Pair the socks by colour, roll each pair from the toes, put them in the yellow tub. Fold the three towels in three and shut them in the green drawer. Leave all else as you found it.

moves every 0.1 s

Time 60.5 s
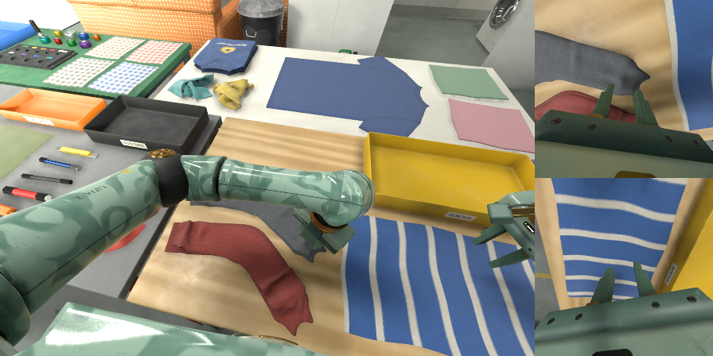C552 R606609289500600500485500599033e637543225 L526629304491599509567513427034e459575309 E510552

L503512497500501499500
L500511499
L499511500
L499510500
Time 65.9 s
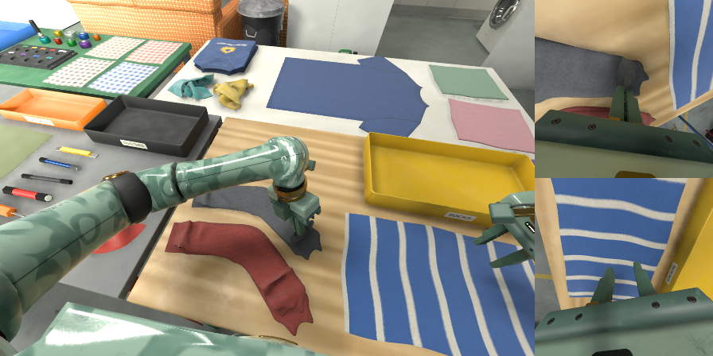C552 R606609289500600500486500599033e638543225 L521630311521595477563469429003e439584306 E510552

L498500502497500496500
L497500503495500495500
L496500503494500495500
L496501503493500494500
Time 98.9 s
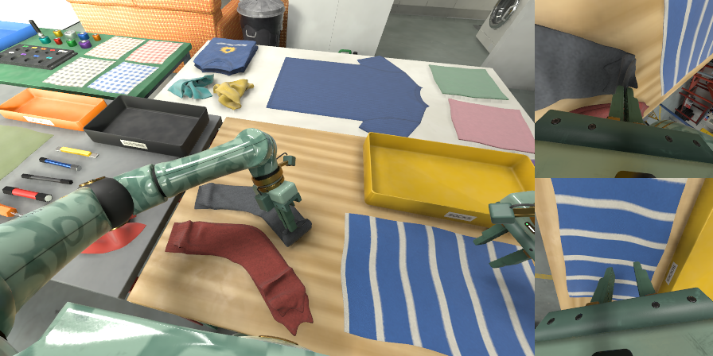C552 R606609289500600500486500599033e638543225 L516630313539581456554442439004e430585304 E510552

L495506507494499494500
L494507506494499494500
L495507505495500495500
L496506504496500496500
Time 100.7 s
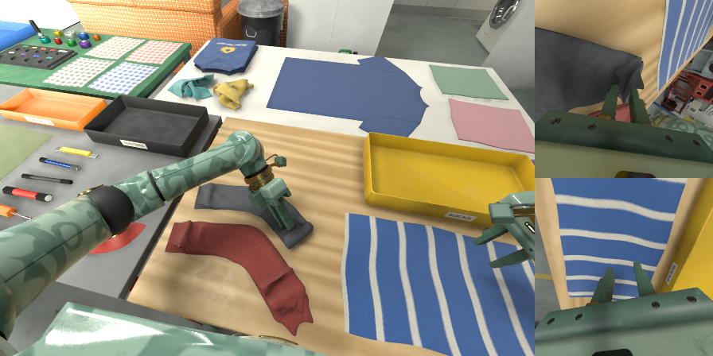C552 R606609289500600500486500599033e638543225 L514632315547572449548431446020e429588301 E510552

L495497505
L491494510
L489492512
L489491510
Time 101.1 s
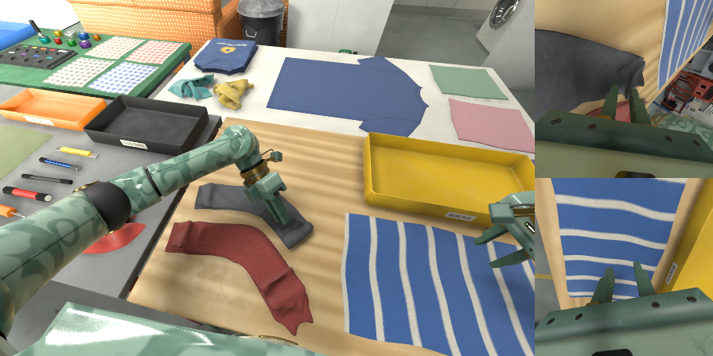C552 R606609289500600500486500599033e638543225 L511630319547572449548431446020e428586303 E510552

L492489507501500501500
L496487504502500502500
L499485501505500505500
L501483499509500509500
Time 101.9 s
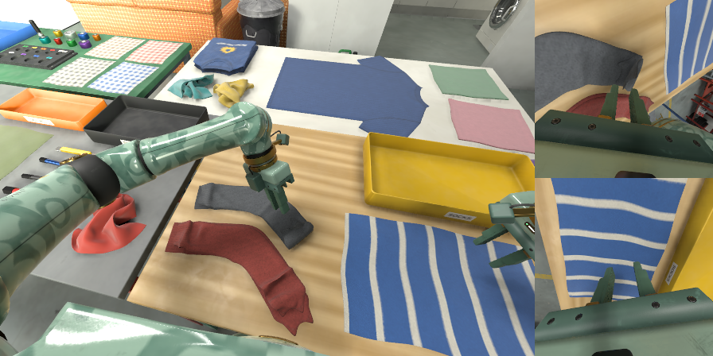C552 R606609289500600500486500599033e638543225 L510620320530590468560456433020e426576310 E510552

L506502494511500510500
L508502493511500510500
L509502492511500511500
L510502491511500511500
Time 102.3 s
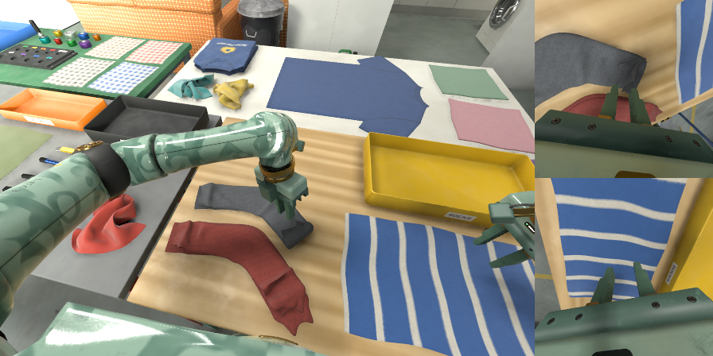C552 R606609289500600500486500599033e638543225 L513621317515598484566478428020e433572313 E510552

L510502491511501510500e525494505
L511502490511501510500
L511501490510500509500
L510501490509500508500
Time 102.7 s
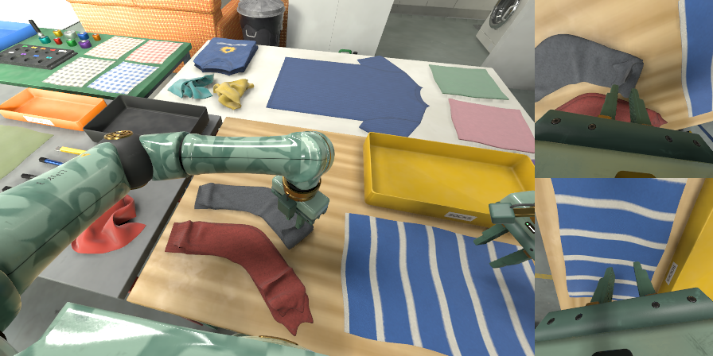C552 R606609289500600500486500599033e638543225 L518622313500600501567500426020e445568315 E510552

L509502491508500508500
L508501493507500507500
L507500494505500505500
L505501495504500503500
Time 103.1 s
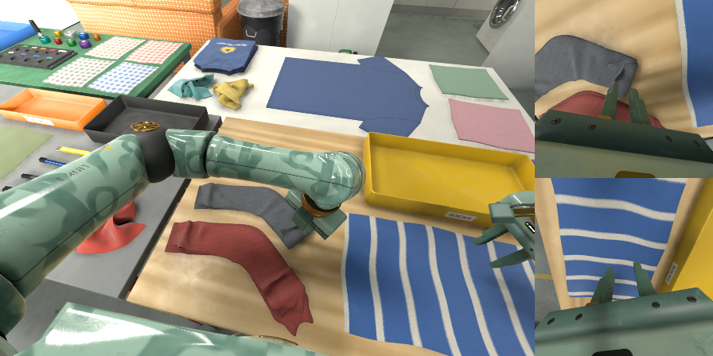C552 R606609289500600500486500599033e637543225 L521622310490599511566515427020e455565315 E510552

L502500497
hold
L500499500500500500500
L500500500
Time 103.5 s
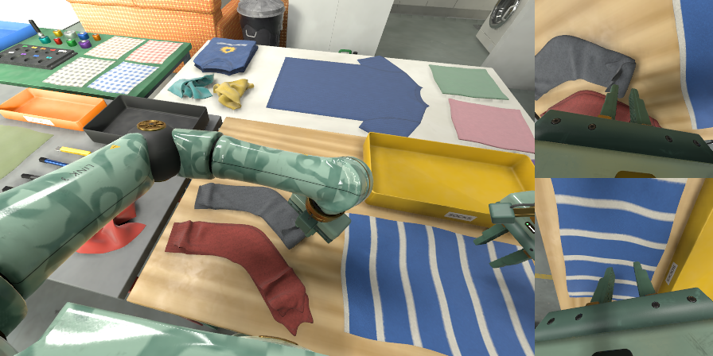C552 R606609289500600500486500599033e638543225 L522623309489598514566518427020e457564315 E510552

L500501500500500501514
L500505500502500502500
L499509501505500504500
L499512501506500505500
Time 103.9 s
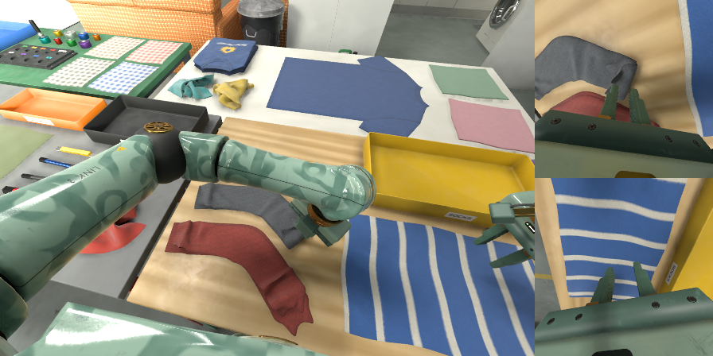C552 R606609289500600500486500599033e638543225 L522626309484597518565524428022e459565314 E510552

L500513501506500505500
L500512501504500504500
L499511500502500502500
L499510500
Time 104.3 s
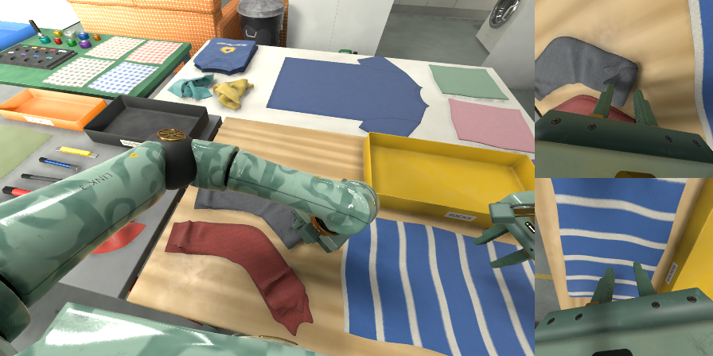C552 R606609289500600500486500599033e637543225 L522631310479595523564531429034e463566312 E510552

L499509500
L500507501
L500507500e499509496
L499507500
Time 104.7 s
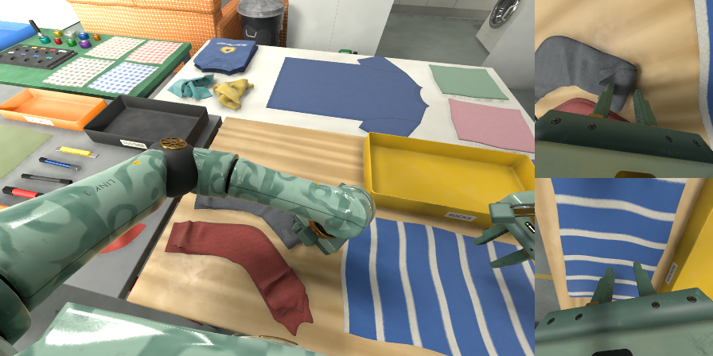C552 R606609289500600500486500599033e637543225 L522635310479595523564531429034e463570311 E510552

L498507501
L499506500
L499504500
L499503500
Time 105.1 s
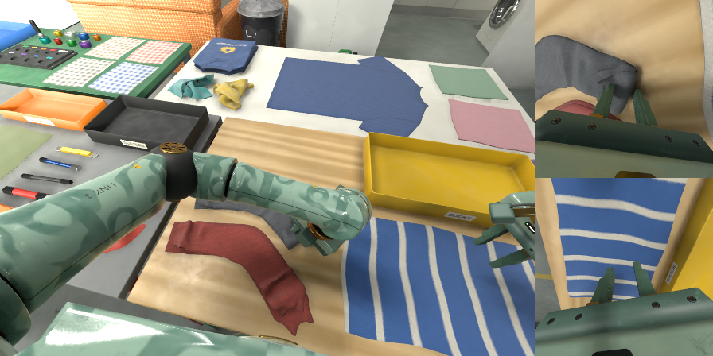C552 R606609289500600500486500599033e638543225 L522637311480595523564531429033e462572310 E510552

L499504500
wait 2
L498503502501500501489
L497502503
hold
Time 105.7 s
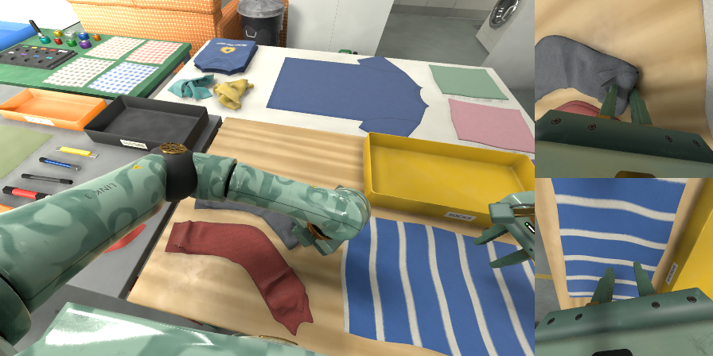C552 R606609289500600500486500599033e637543225 L521637311479595523564531429022e462572310 E510552

L498500501500500500500
hold
hold
hold
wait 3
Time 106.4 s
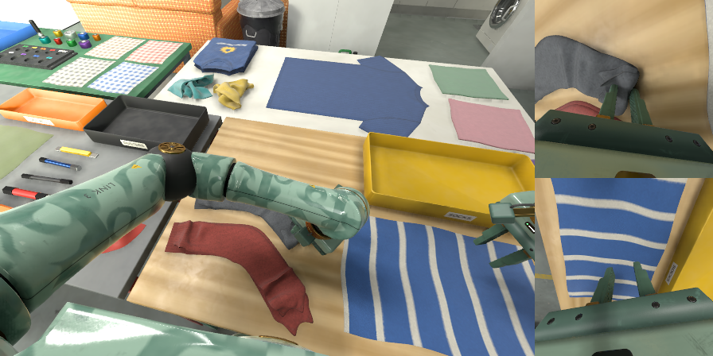C552 R606609289500600500486500599033e638543225 L521637311479595523564531429022e462572310 E510552

L499500502500500500490
L498500502
L498500501500500500497
hold
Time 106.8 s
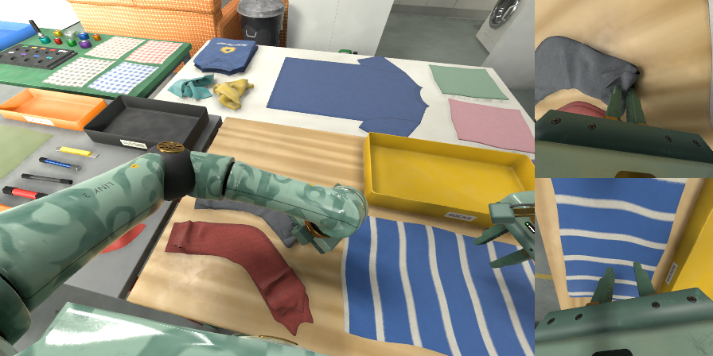C552 R606609289500600500486500599033e637543225 L520637312479595523563531429010e461571310 E510552

hold
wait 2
L499501501500500500495
L498501502500500500495
hold
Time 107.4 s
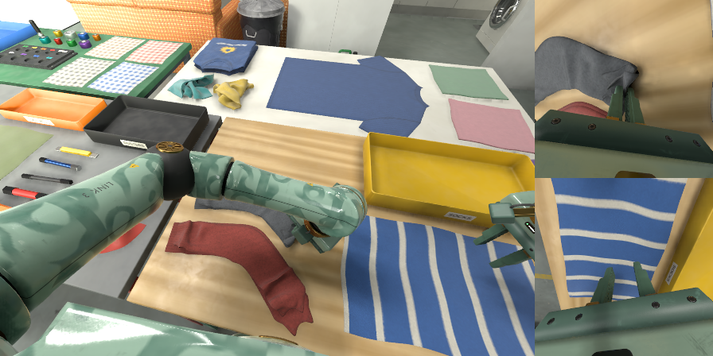C552 R606609289500600500486500599033e638543225 L520637312479595523563531429006e461571311 E510552

L499500501
hold
hold
L499499500498500498500
L499496501496500496500
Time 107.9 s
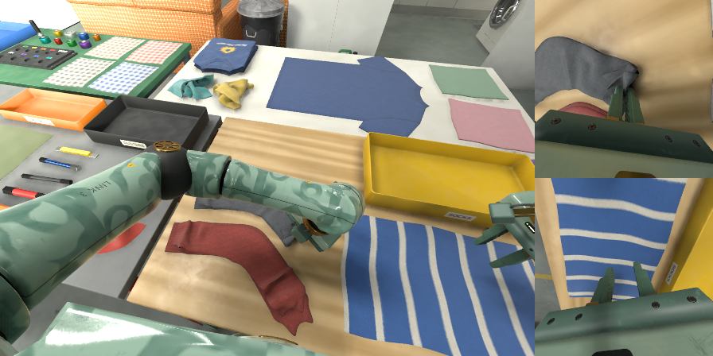C552 R606609289500600500486500599033e637543225 L520636313481596521564529429006e460571311 E510552

L498494501494500494500
L498494501493500493500
L499493502492500493500
L499493502492500492500
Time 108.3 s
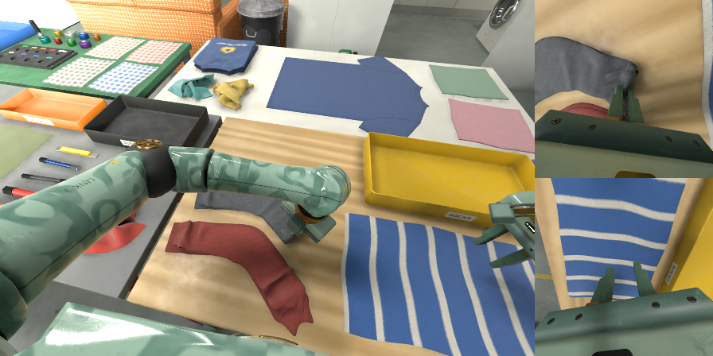C552 R606609289500600500486500599033e638543225 L519633313491599510566514426006e453572312 E510552

L497495502492500492500
L496495502491500492500
L497495503491500492500
L496495504491500491500
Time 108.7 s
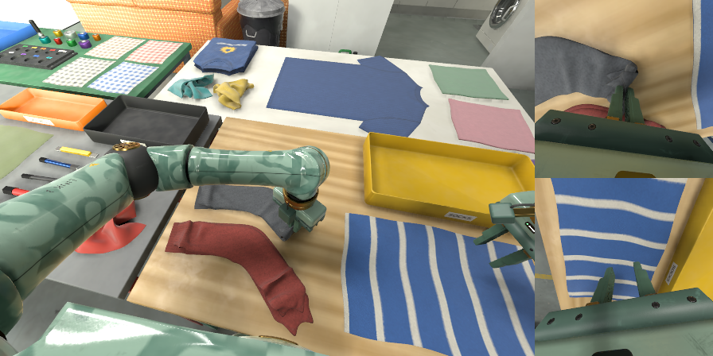C552 R606609289500600500486500599033e638543225 L518632314502600499567498426006e444573312 E510552

L496496504490500491500
L495497504490500491500
L495498505490500491500
L495498505490500491500
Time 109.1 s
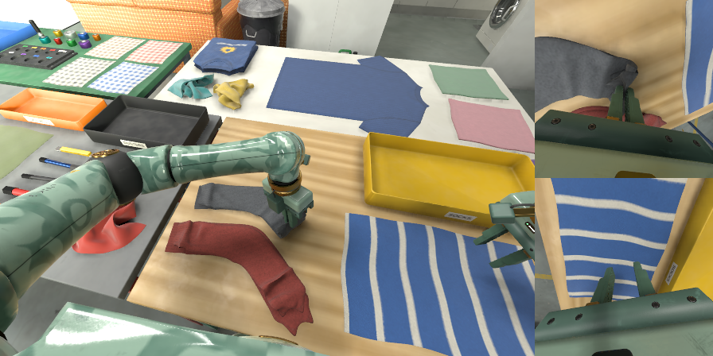C552 R606609289500600500486500599033e638543225 L516630317517597481565475428006e436576311 E510552

L495499505491500491500
L495500505491500491500
L495500505490500491500
L495501505490500491500
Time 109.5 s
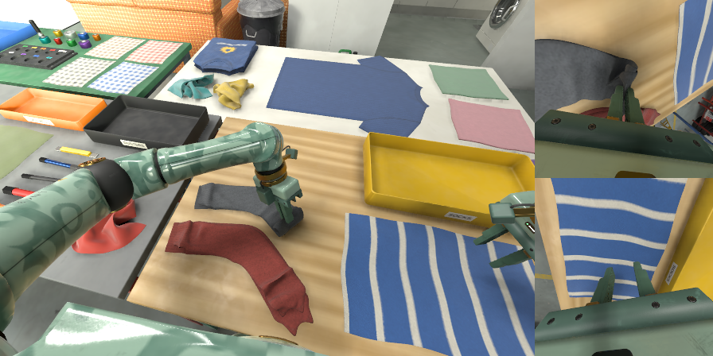C552 R606609289500600500486500599033e638543225 L514630319530590467560456433006e431579309 E510552

L494501506491500491500
L495502505492500492500
L495503504492500493500
L495504504492500493500
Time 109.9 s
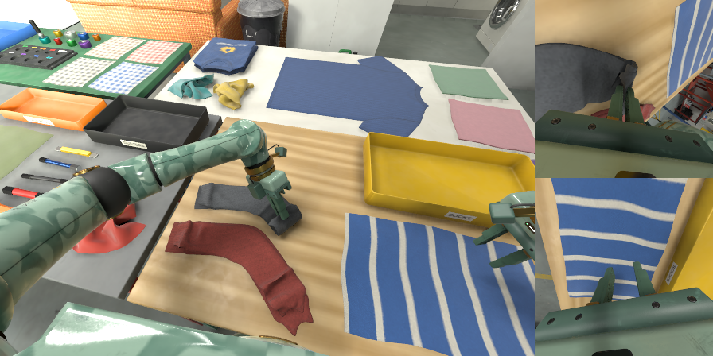C552 R606609289500600500486500599033e638543225 L511631322540580456554441440006e429581307 E510552

L495505505492500493500
L496506504493500494500
L497505503495500495500
L497504502497500496500
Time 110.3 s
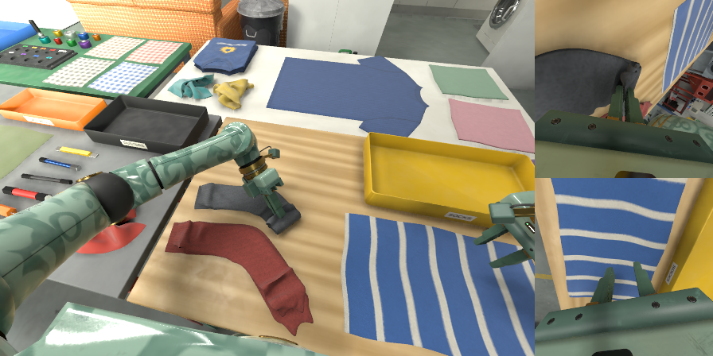C552 R606609289500600500486500599033e638543225 L510634323547572449548431446006e429584305 E510552

L498502501498500498500
hold
hold
hold
L502497497500500500518
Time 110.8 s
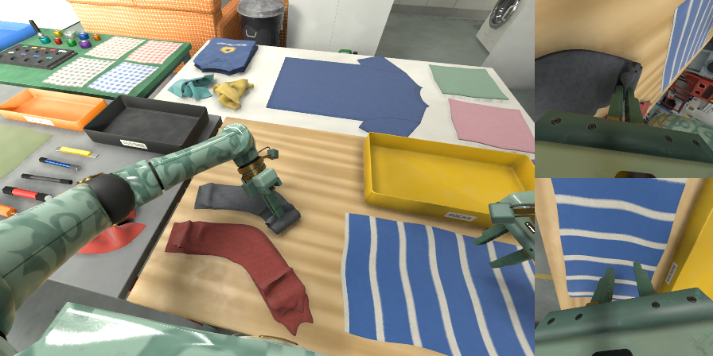C552 R606609289500600500486500599033e638543225 L510634324547571448547429447006e430584305 E510552

L504494495
hold
hold
hold
hold
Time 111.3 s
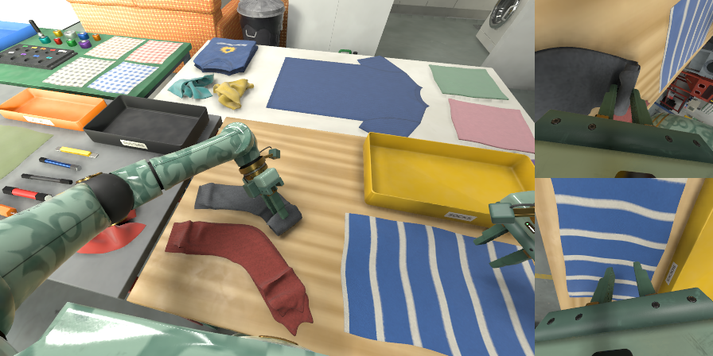C552 R606609289500600500486500599033e638543225 L511633322547571448547429447024e429584305 E510552

hold
L495497505
L490494510
L489491512
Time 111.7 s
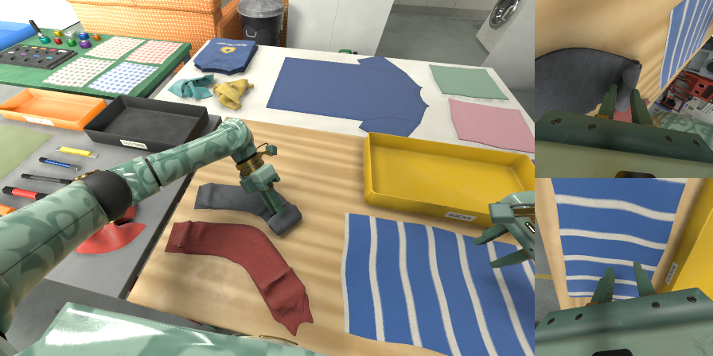C552 R606609289500600500486500599033e638543225 L508631325547571448547429447024e429583306 E510552

L489489512
L493487507501500501500
L496486503503500503500
L499484500507500506500
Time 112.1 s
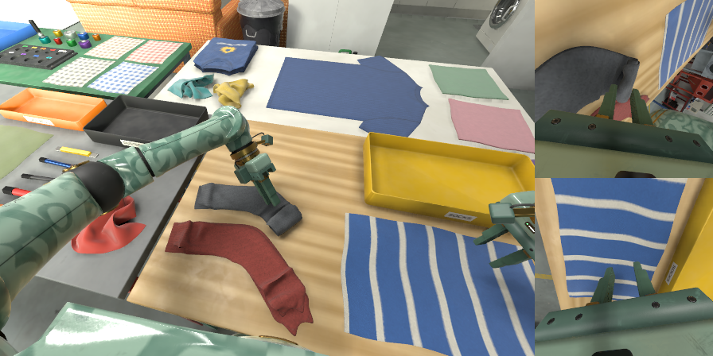C552 R606609289500600500486500599033e638543225 L505625328545574450549433445024e426579308 E510552

L501483499510500509500
L502486498512500511500
L502491497513500512500
L502496496512499512500
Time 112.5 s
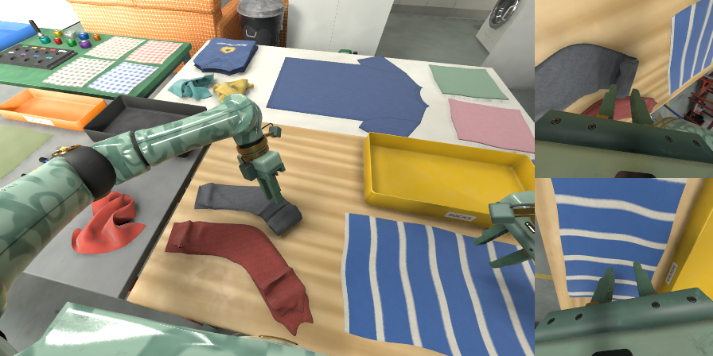C552 R606609289500600500486500599033e638543225 L506620327531589466559454434024e425573311 E510552

L503500496511499511500
L504501495511499511500
L505501493512499512500e512494505
L505501492512499512500
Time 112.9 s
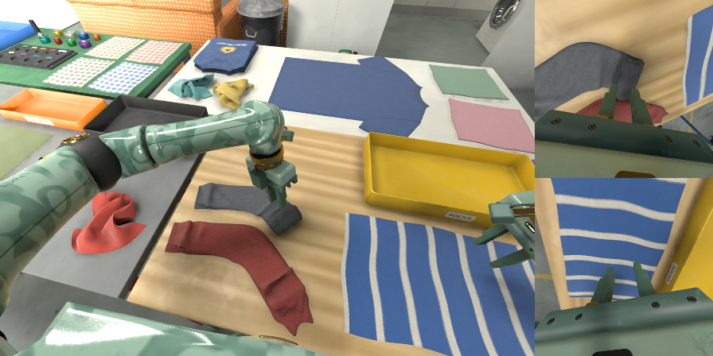C552 R606609289500600500486500599033e638543225 L508621325515597484567477429024e429570313 E510552

L505501492511499511500
L505501492511499511500
L506500491511499511500
L506500491510500510500
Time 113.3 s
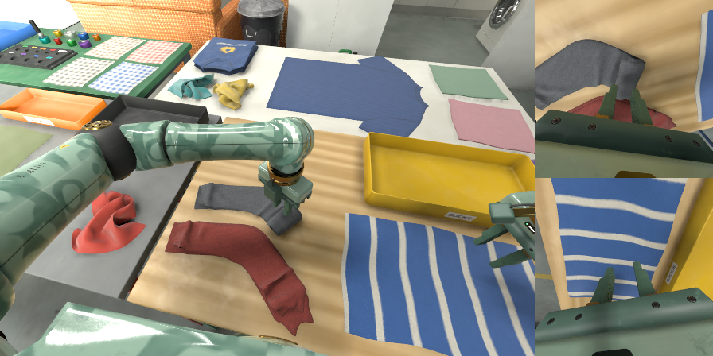C552 R606609289500600500486500599033e638543225 L510621321499600501570501428024e437565316 E510552

L505500492509500509500
L504500492508499508500
L504499493507499507500
L504500494505500505500
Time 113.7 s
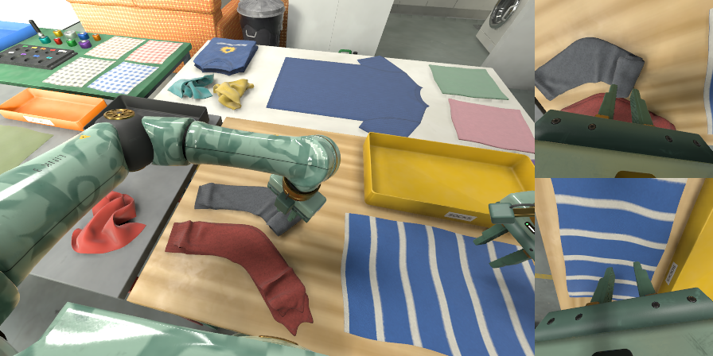C552 R606609289500600500486500599033e638543225 L512621318488598513569518430024e446561317 E510552

L502500496504500503500
L501500498502500502500
L500499499
hold
hold
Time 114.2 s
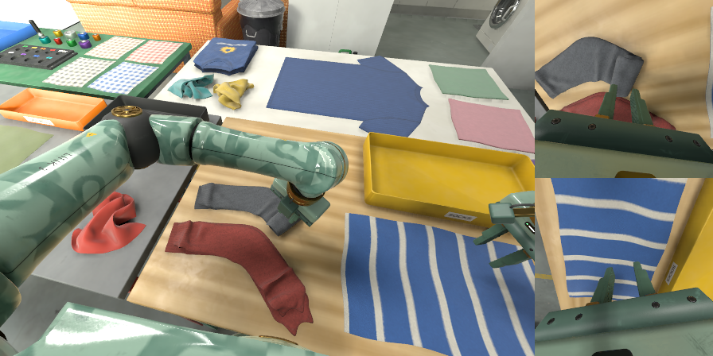C552 R606609289500600500486500599033e638543225 L513621318485598515569521431024e449560318 E510552

L502504500503501503512
L504509500506502506500
L505511500507502507500
L505512499508502507500
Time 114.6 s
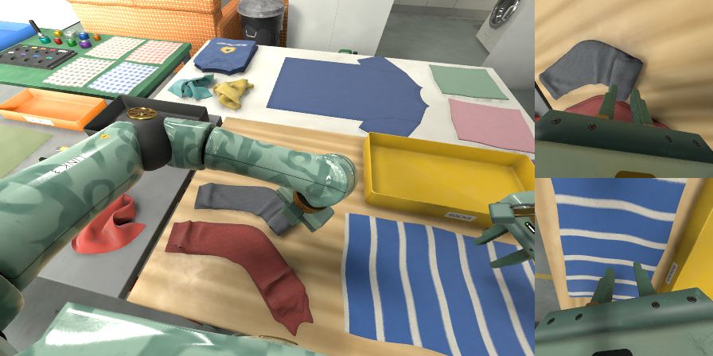C552 R606609289500600500486500599033e637543225 L514625318479595523565531431024e455560316 E510552

L504512499507503506500
L503511500505502504500
L501509500503501502500
L500509500501500501500
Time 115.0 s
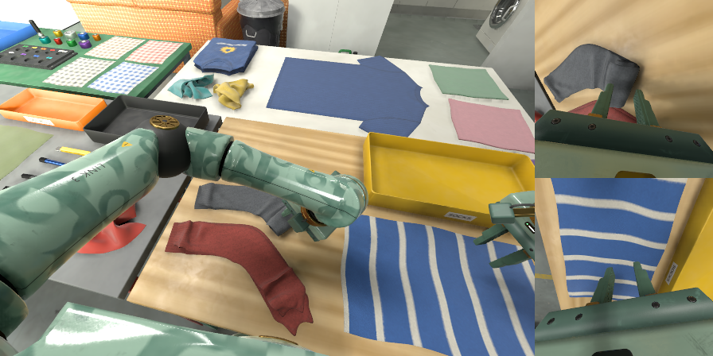C552 R606609289500600500486500599033e637543225 L516630318473591531561541432036e461562314 E510552

L500509500
L499509500e498510497
L499507500
L498507501
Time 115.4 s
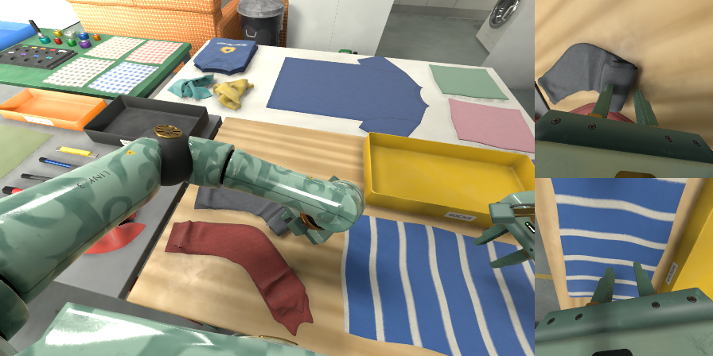C552 R606609289500600500486500599033e638543225 L515634318473591531561541432036e461566313 E510552

L498506501
L499505501
L499504501
L499503500
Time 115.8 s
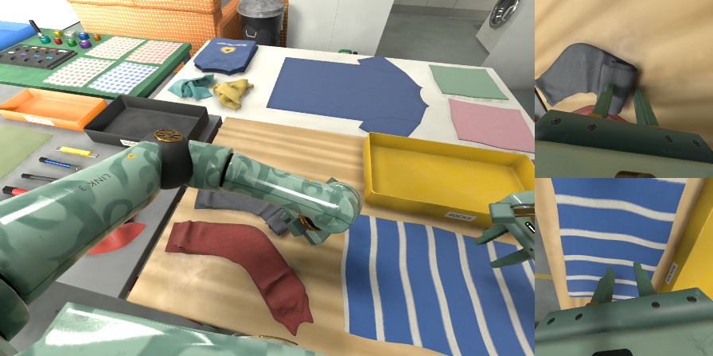C552 R606609289500600500486500599033e638543225 L515636319473591531561541432035e461567313 E510552

hold
hold
L498503502500500500489
L497502503
hold
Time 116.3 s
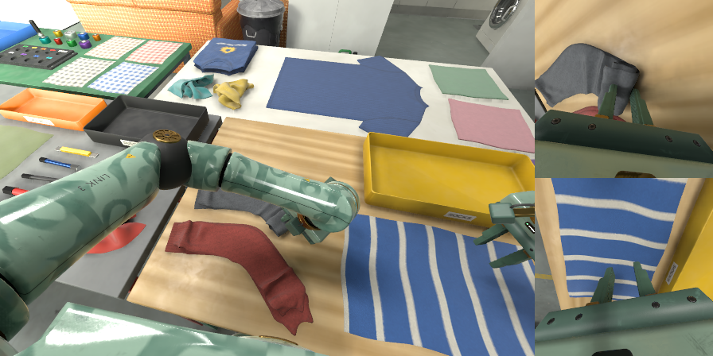C552 R606609289500600500486500599033e637543225 L514636319473591530561541432024e460567313 E510552

hold
hold
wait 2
L498500501500500500490
L497500502500500500490
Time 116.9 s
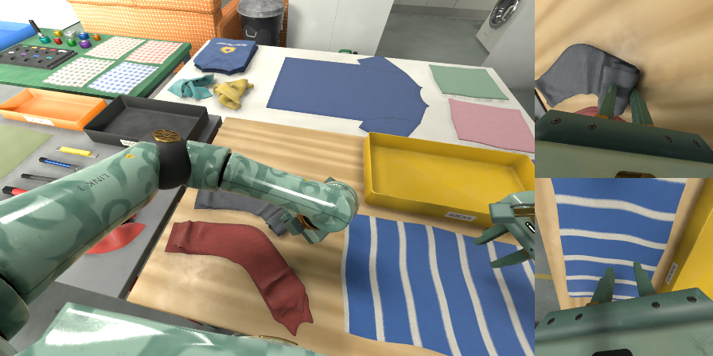C552 R606609289500600500486500599033e637543225 L514636319473591531561541432023e460567313 E510552

L498500502500500500490
hold
L500501500500500500497
hold
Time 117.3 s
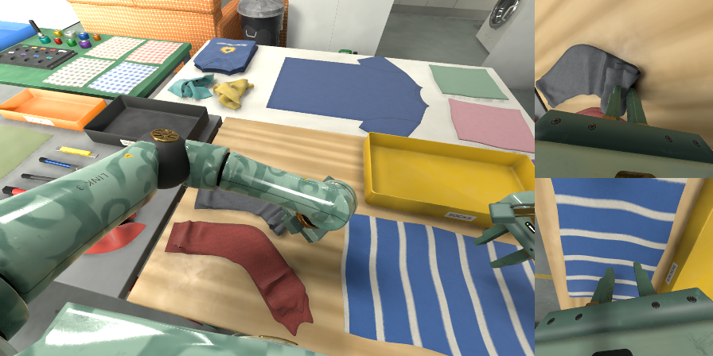C552 R606609289500600500486500599033e638543225 L514636320473591531561541432011e459567313 E510552

hold
L500500499
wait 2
L498501501500500500494
L497501502500500500494
